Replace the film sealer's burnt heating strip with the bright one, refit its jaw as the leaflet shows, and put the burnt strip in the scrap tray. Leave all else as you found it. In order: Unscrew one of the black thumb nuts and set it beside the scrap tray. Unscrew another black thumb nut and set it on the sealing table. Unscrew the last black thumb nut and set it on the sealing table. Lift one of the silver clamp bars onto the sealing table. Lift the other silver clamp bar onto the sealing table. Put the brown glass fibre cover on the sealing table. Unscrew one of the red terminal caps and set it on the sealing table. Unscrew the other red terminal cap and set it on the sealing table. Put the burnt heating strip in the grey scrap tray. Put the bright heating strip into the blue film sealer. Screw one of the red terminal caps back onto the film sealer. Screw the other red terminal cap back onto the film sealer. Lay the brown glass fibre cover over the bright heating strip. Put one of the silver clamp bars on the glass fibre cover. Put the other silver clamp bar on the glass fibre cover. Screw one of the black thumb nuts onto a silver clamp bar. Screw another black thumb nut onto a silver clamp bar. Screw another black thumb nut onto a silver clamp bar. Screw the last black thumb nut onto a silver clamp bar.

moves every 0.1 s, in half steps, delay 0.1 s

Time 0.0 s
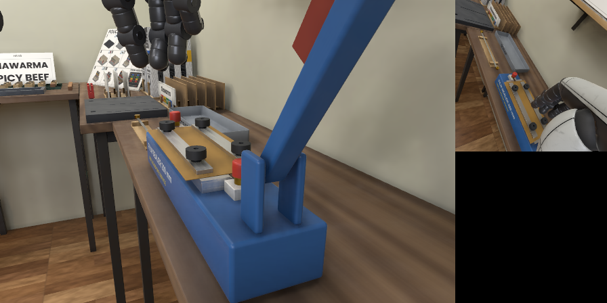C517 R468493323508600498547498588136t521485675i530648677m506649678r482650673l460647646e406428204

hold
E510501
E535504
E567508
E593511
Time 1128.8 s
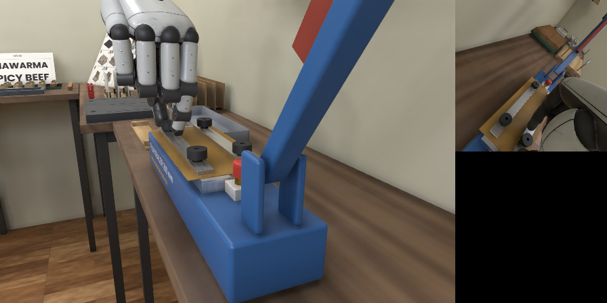C517 R481517373494600493563498422018t521539676i521595678m509561605r486557594l470556584e373458334

R496496499503414496500i500498500
R496496499503420496500i500499500
R498496500503426496500
R498496498504436499500i500501500
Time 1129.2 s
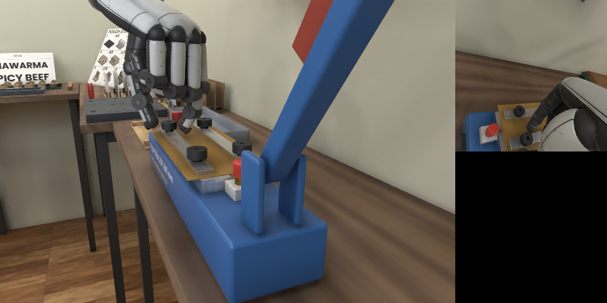C517 R479518373499600491597499475017t521539676i521593678m509562605r486557594l470556584e357459324

R500498498504444499500
R500498498503444496500
R500498498503446496500
R500496498504448499500
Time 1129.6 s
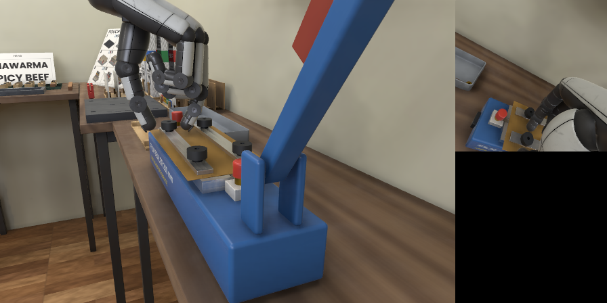C517 R478518373502600492598499521018t521539676i522594678m509562605r486557594l470556584e352460325

R500498498504448501500
R500498498502446500500
R500498500502444500500
R502498500502444498500
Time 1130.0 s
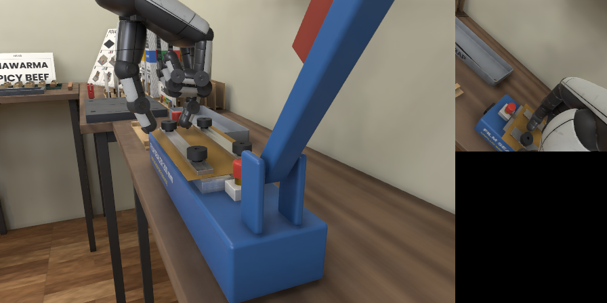C517 R477517372505600494582499558018t521539676i522594678m509562605r486557594l470556584e354459329

R502498498502440500500
R500500498502434502500
R500500498502432502500
R502500500502426502500
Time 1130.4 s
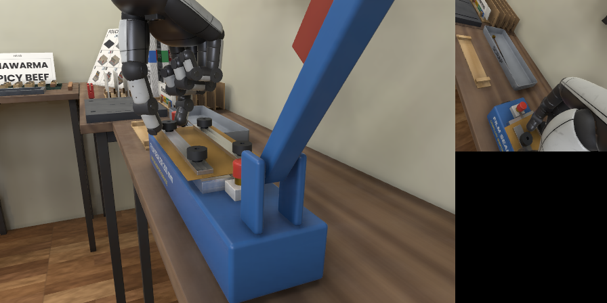C517 R477517371508600497548499588018t521539676i522594678m509562605r486557594l470556584e364458332

R502500500501420504500
R502500500501426504500
R500500500501440504500
R498500502501462504500
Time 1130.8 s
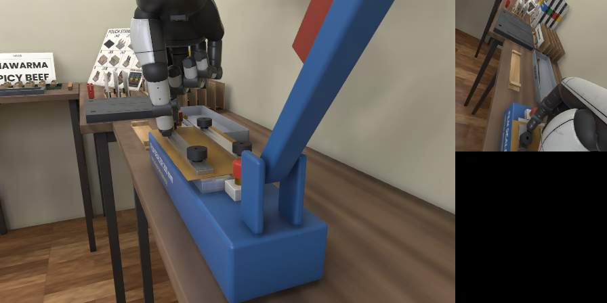C517 R479517369509600502494499600018t521539676i521595678m509562605r486557594l470556584e383458333

Ri501497499
hold
hold
R490498500499498504500t501499501
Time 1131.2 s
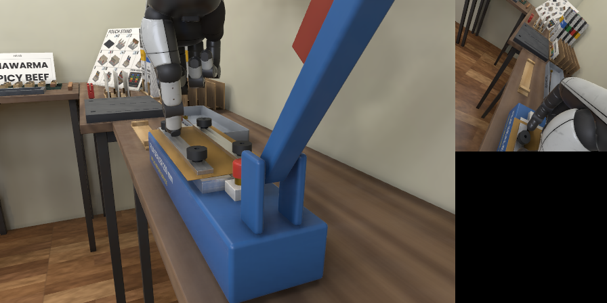C517 R480517369508600504478498598019t521539676i521596678m509562606r486557594l470556584e389459333

R492496501t501504500i501494499m500500499r500500499l500500499
R494494501t501509498i502489498m500499495r500500496l500500497
R500494500t500499500i500501500m499500500r499500500l500500501
R500494500m500500502r500500501l500500502
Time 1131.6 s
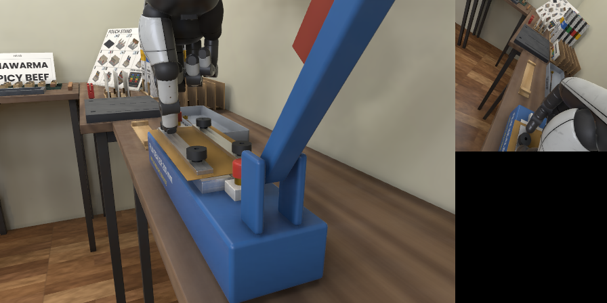C517 R479517370507600504477498597009t522545675i522588677m509561602r486557592l470556582e389459333

R496494499r500500502l500500502
Rm500500501
R496498499
hold
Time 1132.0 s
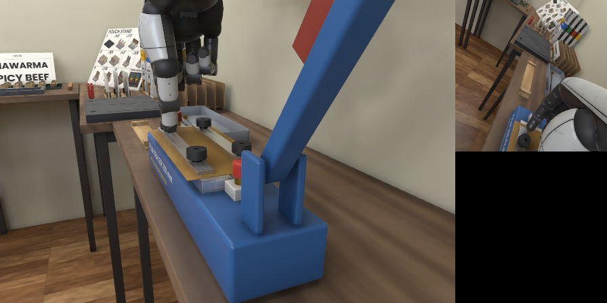C517 R478516370507600504477498597018t521539677i522594678m509562606r486557594l470555585e389459334

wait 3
R498502498
R498504498
hold
R498500500
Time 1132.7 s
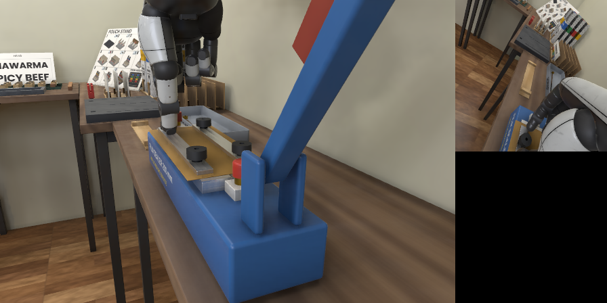C517 R478517369507600504477498597018t521539677i522594678m509562606r486557594l470555585e389459333

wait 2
Rt500503500i499499500
Rt500506500i500497501
hold
Rt500505500i500495500
Rt500504500i500493500
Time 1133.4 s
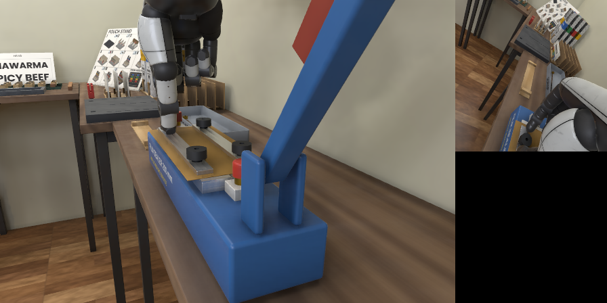C517 R478517370507600504477498597012t521544677i522592679m509562606r486557594l470555585e389459333

Rt500504500i500494500
Rt500499500i501494500
Rt500503499i500496499
Rt501507498i501493498m500500497r500500498l500500498
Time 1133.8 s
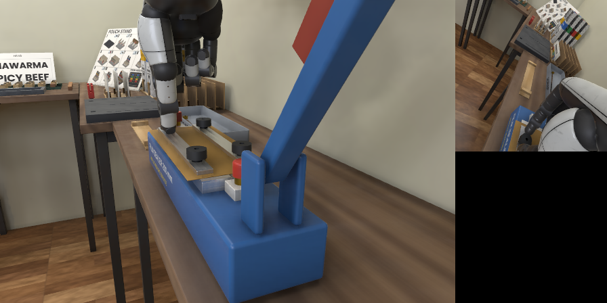C517 R478517370507600504477498597007t521545677i522585679m509562606r486557594l470555585e389459333

Rt501511497i501490497m500499495r500500496l501500496
R498500498500504500500t501511497i502490497r500500496l501501496
R498500498500520500500t501511497i502489496m500500495r500500496l501501496
R498498498500540500500m500500495r500500496l501501496
R498498498500560498500i501489497m500500496r500501496
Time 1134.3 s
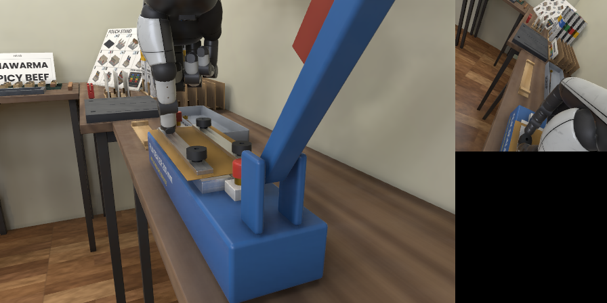C517 R478517370506600503483498599005t521547676i522585678m509561600r486557589l470556580e387459333

R500500500500576498500m500500496r500501496l500501497
R498500500500580498500m500500496r500501496l500501497
R498500500499576496500m500500496r500501496l500501497
R498500500499570496500m500500496r499501497l500501497
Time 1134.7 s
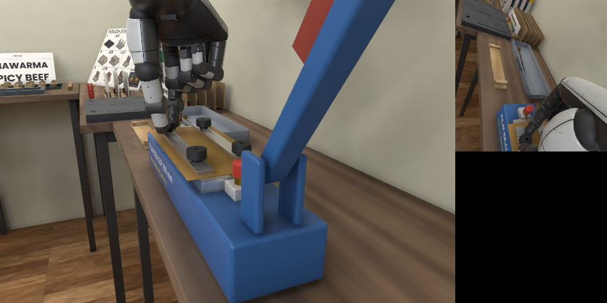C517 R478517371506600499534499594005t521547676i522585679m509562595r486558584l470558576e371458332

R498500498501564496500
R498500498501558496500m500501497r499502498l500501499
R498500500498558498500
R498500500498556498500
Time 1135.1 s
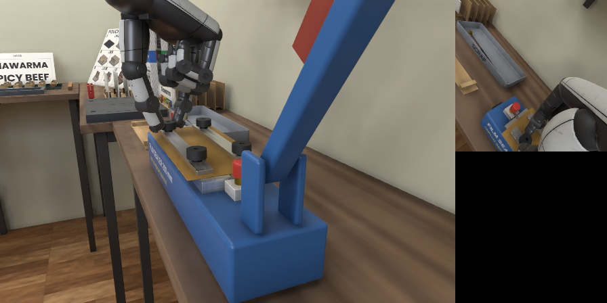C517 R478517371505600496574499567005t521547676i522585679m509562590r486559581l469559573e357459330

R498500500498554498500
R498500500498552498500
R498500500498552498500
R498500500498554500500
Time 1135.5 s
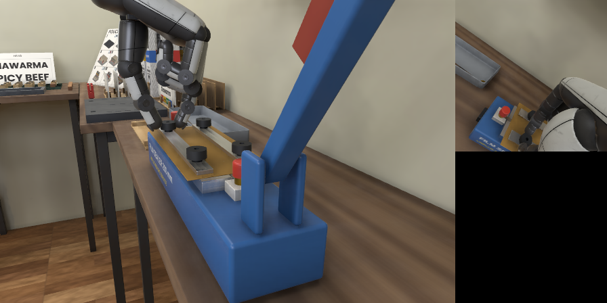C517 R478517372503600494595499532005t521547676i522585679m509563589r485560580l469559573e351460327

R500500500498556500500
R500500500498558500500
R500500500498566500500
R500500500498576502500
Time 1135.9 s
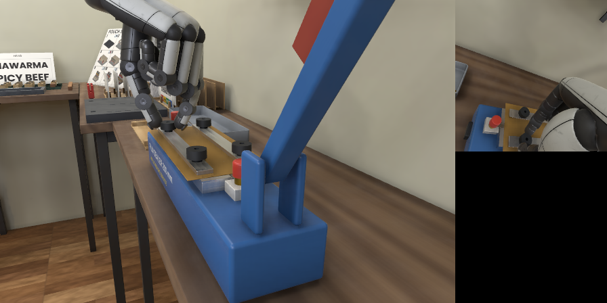C517 R478517373501600493600498490005t521548676i522585679m509563589r485560580l469559573e353460324

R500500500498584502500
R500500500498592502500
R500500500498592502500
R502500500497590504500
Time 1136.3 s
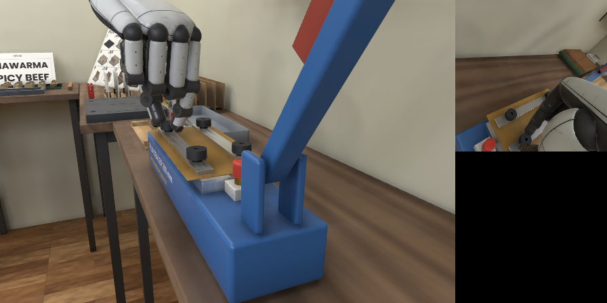C517 R480517373497600495575498434005t522547676i522585679m509563589r485560580l469559573e366458329

R500500500497578504500
R500500500497558504500
R500500500497534504500
hold
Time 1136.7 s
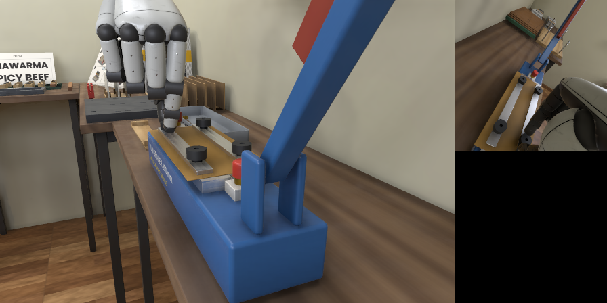C517 R481517373495600497528498404005t521547676i522585679m509563589r485560580l469559573e381458340

R498500498500502502500
R498500498t504510498m500501500r500501499
Rt503509498i502491497
Rt501504499i501496499
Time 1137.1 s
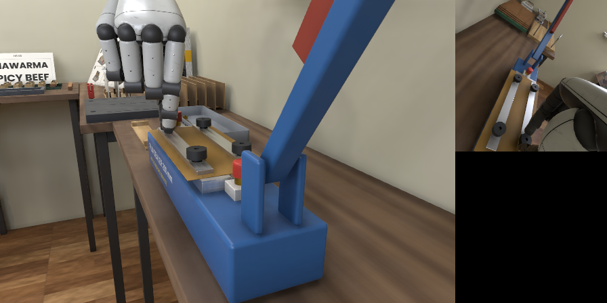C517 R481517373493600497523498403006t521547676i522585679m509563589r485560580l469559573e384459341

Rt499500500i500501500m500499500r500499500
Rt499499500i499501500
Rt499498500i499502500
Rt500498500i500502500
Rt500496500i499505500m500500501r500500501l500500501
Rt500493500i499508500m500497505r500499502l500500504
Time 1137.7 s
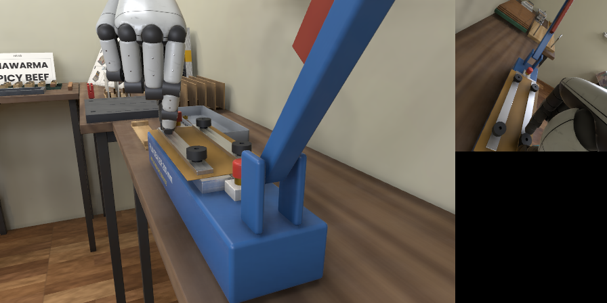C517 R481517373493600496523498403009t520544677i522587679m509563589r486560580l469559573e384459341

Rt500496500i499506499m500499509r500498508l501497507
Rt501498500l501498504
Rm499500504l501497505
Ri500499500m499500503r500500503l501498504
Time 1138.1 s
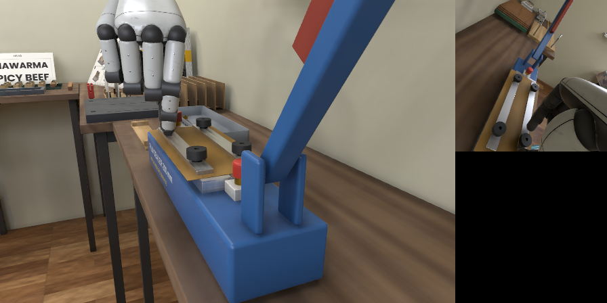C517 R481517373493600496523498403018t520539677i521595678m510561597r486557587l469557579e384459341

Rm500500503r500500503l501498504
R500496500m500500503r500500503l500500503
R498492500m500500503r500500503
R498494500500486500500m500500503r500500503
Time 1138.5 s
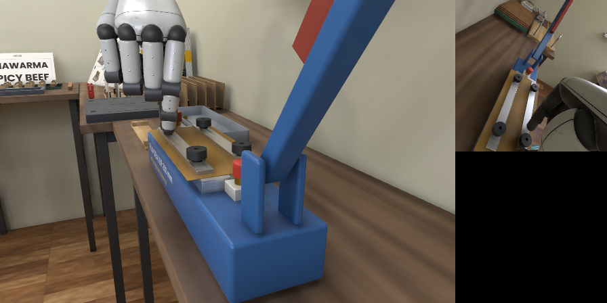C517 R481517373493600496523498403018t521539677i521595678m509561600r486557591l470555583e384459341

R500498500500464500500m500500503
R500498498500440500500m500501503
R498498498502420500500
R496496497502410498500
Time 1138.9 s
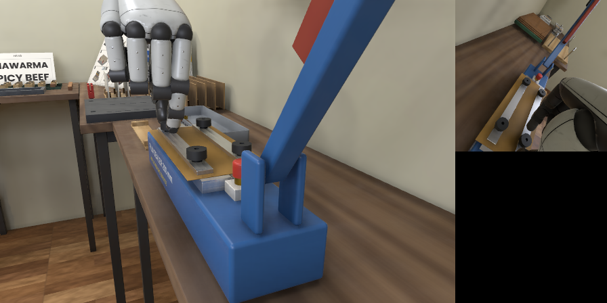C517 R481516373493600494547498412017t521539677i521595678m509560604r486557594l469555584e378458337

R498496498502406498500
R498496500503412496500
R498498500503420496500
R496498499503426496500
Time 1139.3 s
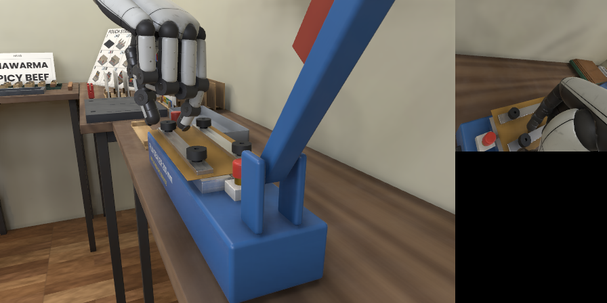C517 R479516373497600491592500460018t521539677i521595678m509561605r486557594l469555584e361458326

R498498498503434496500
R498498498505442497500
R500498498504444499500
R500498498502448498500
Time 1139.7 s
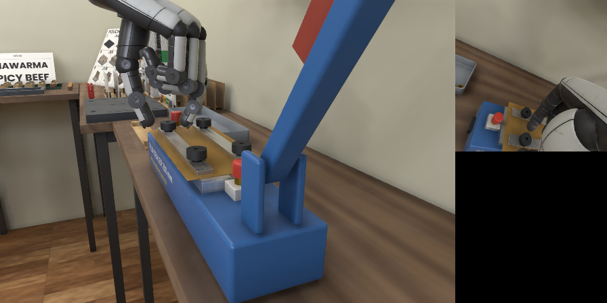C517 R478516373501600492599500510018t521539677i521595678m509561605r486557594l469555584e352460324

R500498498502448498500
R500498498502448498500
R502498498502446498500
R502500498502444500500
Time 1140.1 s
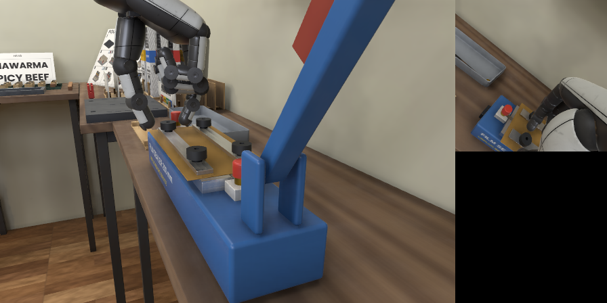C517 R477516372505600493588499548018t521539677i521595678m509561605r486557594l469555584e352460328

R502500498504444501500
R502498500504438501500
R500498500502434500500
R500500498502430502500
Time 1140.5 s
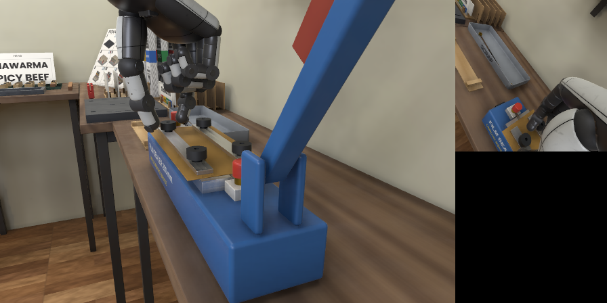C517 R477516371508600496564498577018t521539677i521595678m509561605r486557594l469555584e361458331

R500500498501426504500
R500500498499420504500
R500500500499426504500
R500502502501440504500
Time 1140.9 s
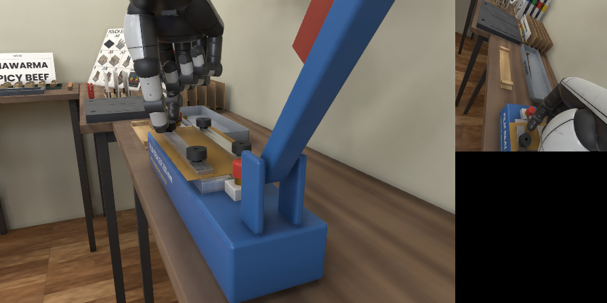C517 R477516370509600501508499600018t521539677i521595678m509561605r486557594l469555584e377458333

R500504500501462504500
R500504500499484504500
hold
R498500500500500502500
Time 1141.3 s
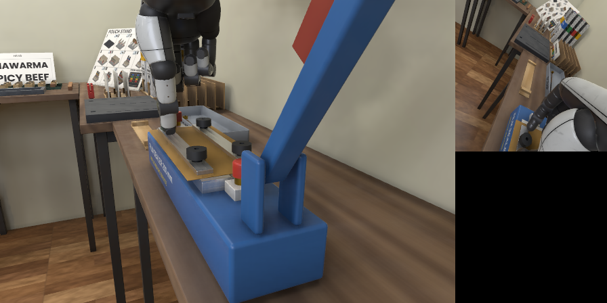C517 R478517369508600503478498597018t521539677i521595678m509561605r486557594l469555584e388459333

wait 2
Rt500501500
Rt500505500i500495500
Rt500505500
Rt500505500i500495500
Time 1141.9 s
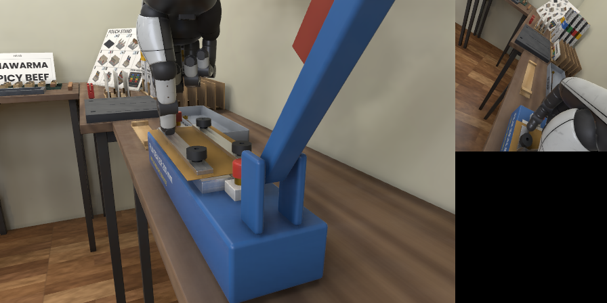C517 R478517369507600503477498597015t521541677i521594678m509561605r486557594l469555584e389459333

Rt500504500i501495500
Rt500504500i501495500
Rt500504500i501494500
Rt500501499i500498499
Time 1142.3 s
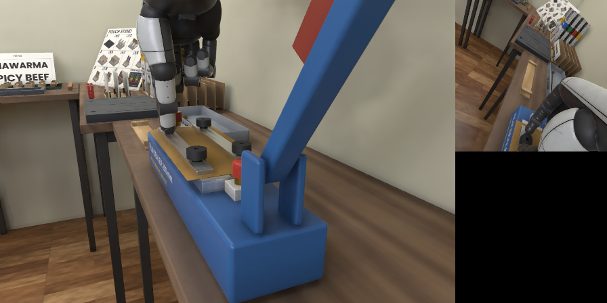C517 R478517369507600503478498597007t521546677i522587678m509561605r486557594l469555584e389459333

Rt501507498i501493498m500501498r500500498l501500498
Rt501513496i502487496m500499495r500500496l501501496
Rt501516495i502484495m500500495r500500496
R500498498500506500500m500500495r500500496l501501496
R500500500500514500500t502516496i502484495m500500495r500500496l501501497
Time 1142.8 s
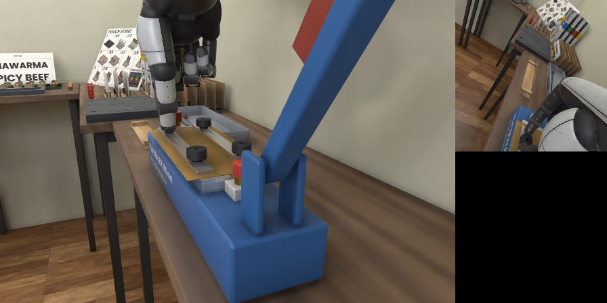C517 R478517369507600503477498597004t521548676i523585678m509561601r486557590l470556581e389459333

R500500500500524498500m500500496r500501496l501501497
R500498500500534498500m500500496r500501496l500501497
R498500498500540498500t502516495m500500496r500501496l500500497
R498500498500542498500m500500496r499501496l500501497
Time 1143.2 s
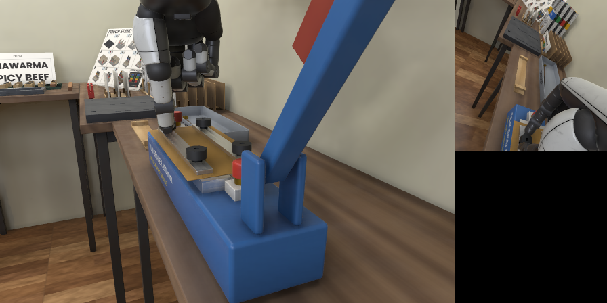C517 R478517370507600502494499600004t521548677i522585678m510562595r486558585l470558577e383458333

R500500498500542498500m500501496r499501496l500501497
R500500498500542498500
R500500498500542498500m499502498r500502498l500501499
R500500500500542498500
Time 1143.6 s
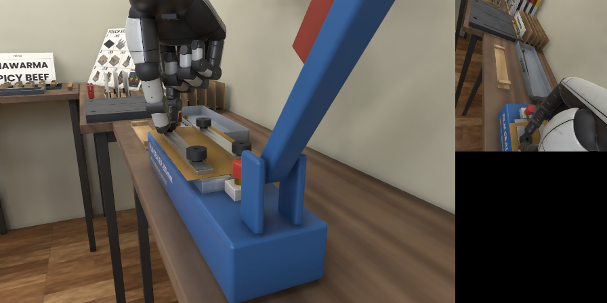C517 R477517370507600500526499597005t521548676i522585678m510563590r486559581l469559573e373458333

R498500500500542498500
R498500498501542496500
R498500498499540496500
R498500498498542498500
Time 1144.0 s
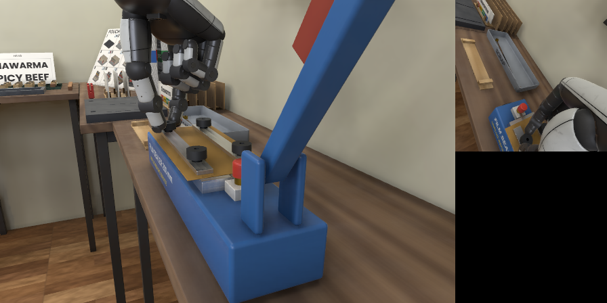C517 R477517371506600498554498584006t520548676i522585678m509564589r486560580l469559572e363458332

R501500496500542498500
R501500496500542498500
R501500496498542498500t505516496r499501499
R501500496498540500500
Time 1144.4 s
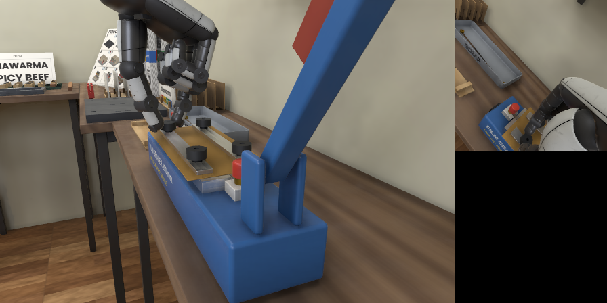C517 R477517372505600496578498563005t519548676i523585678m509564589r486560580l469559572e355459330

R501500496498540500500
R501500496498542500500
R501500496498542498500t506516495
R501500496498542498500
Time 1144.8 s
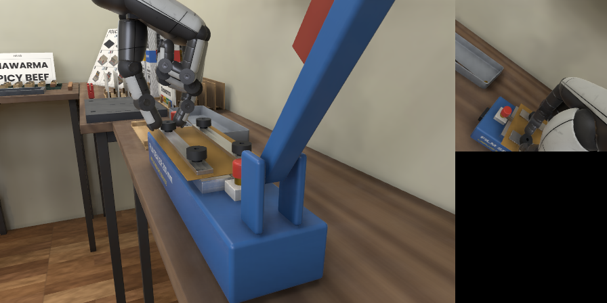C517 R478517373504600495593499536006t519548677i523585678m509564589r485561579l469560572e351460327

R501500496496542499500
R501500496496544501500
R501500496498542502500
R501500496498542500500
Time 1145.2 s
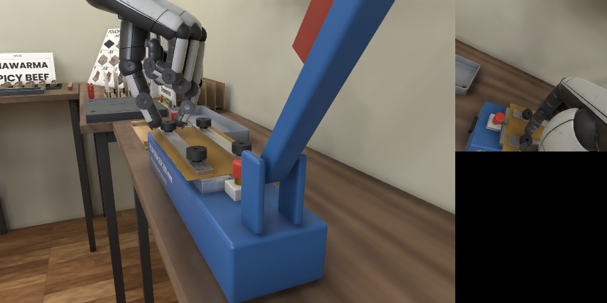C517 R478517373502600493600498506006t519548676i523585678m509564589r485561579l469560572e352460324

R499500496498542500500
R498500498498542502500t508517495i502485495
R500502500498542502500
R500504500500544502500t505511497i501491497
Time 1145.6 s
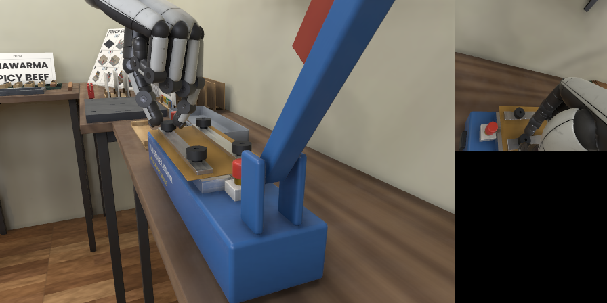C517 R479516373501600493597498475004t521549676i523583678m509564589r485561579l469560572e356459324

R500506500500542502500t504505499i500497499m500499502r500500502l501499501
R500510500497542504500t499500500i500499500m500499505r500499504l501498503
R498512502497542504500t499499500m500499505l501498504
R498512502499542504500t499500500i500499500r500499502
